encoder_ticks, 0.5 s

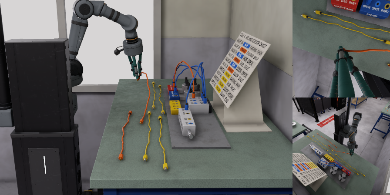R joints 24 48 8 109 1 62 -66, 379 -383 986, 29 -11 -95, -53 -84 -6, 18. Torso joints 684. Base. Camera -1540 -414 1444, 96 -1 -29, -1 -100 -1
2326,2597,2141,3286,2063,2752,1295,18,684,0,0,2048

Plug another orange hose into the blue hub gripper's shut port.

2328,2558,2186,3209,1887,2688,1286,0,684,0,0,2048
